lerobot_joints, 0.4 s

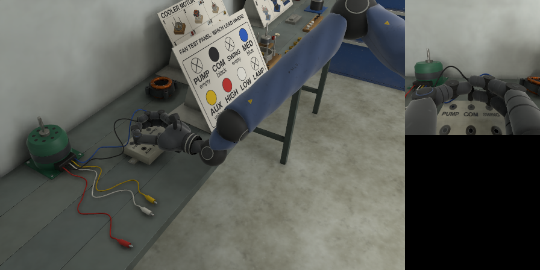R joints 114 31 -136 97 -21 -69 -121, 1088 -273 84, 96 -27 -2, -27 -96 -3, 0, tips 0 -13 160, 15 2 159, -15 11 160. Torso joints 456. Base. Camera 654 476 725, 23 -74 -63, -96 -29 -1
{"j1.pos": 114.3, "j2.pos": 30.9, "j3.pos": -135.9, "j4.pos": 97.1, "j5.pos": -20.6, "j6.pos": -69.1, "j7.pos": -121.3, "grip.pos": 0, "thumb_x.pos": 0.0, "thumb_y.pos": -12.9, "thumb_z.pos": 159.5, "index_x.pos": 15.2, "index_y.pos": 2.3, "index_z.pos": 158.8, "middle_x.pos": -15.2, "middle_y.pos": 11.1, "middle_z.pos": 160.2, "t1.pos": 455.5, "forward.pos": 0.0, "left.pos": 0.0, "turn_left.pos": 0.0}

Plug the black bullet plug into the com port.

{"j1.pos": 114.2, "j2.pos": 31.0, "j3.pos": -136.1, "j4.pos": 96.7, "j5.pos": -18.7, "j6.pos": -68.7, "j7.pos": -123.0, "grip.pos": 0, "thumb_x.pos": 0.0, "thumb_y.pos": -1.2, "thumb_z.pos": 152.0, "index_x.pos": 15.2, "index_y.pos": -4.3, "index_z.pos": 154.8, "middle_x.pos": -15.2, "middle_y.pos": 0.7, "middle_z.pos": 155.2, "t1.pos": 455.2, "forward.pos": 0.1, "left.pos": 0.0, "turn_left.pos": 0.0}
